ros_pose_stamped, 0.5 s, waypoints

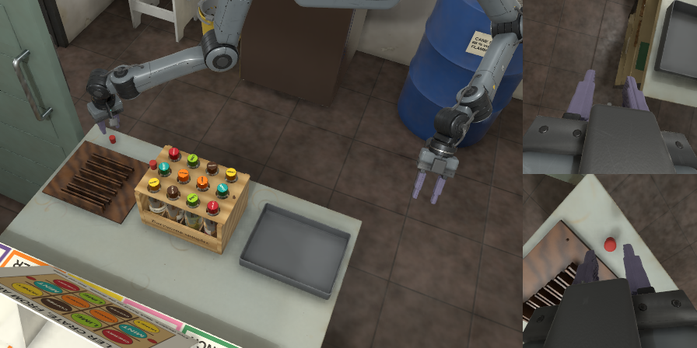R 52 -677 927, -11 -8 -99, -60 80 0, 36. L 410 246 1065, 55 -20 -81, -35 -94 0, 39. Base. Camera 1140 -288 2134, -60 7 -80, 3 100 6
right_pose: {position: {x: 0.0521, y: -0.6770, z: 0.9274}, orientation: {x: 0.313, y: -0.947, z: 0.022, w: 0.064}}
right_gripper: {position: 0.0363}
left_pose: {position: {x: 0.4100, y: 0.2459, z: 1.0655}, orientation: {x: 0.936, y: -0.168, z: 0.305, w: 0.053}}
left_gripper: {position: 0.0393}
base: {forward: 0.0000, left: 0.0000, turn_left: 0.000}

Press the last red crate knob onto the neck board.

right_pose: {position: {x: 0.0522, y: -0.6784, z: 0.9201}, orientation: {x: 0.310, y: -0.948, z: 0.023, w: 0.064}}
left_pose: {position: {x: 0.4102, y: 0.2462, z: 1.0655}, orientation: {x: 0.936, y: -0.168, z: 0.305, w: 0.053}}
base: {forward: 0.0000, left: -0.0002, turn_left: 0.000}
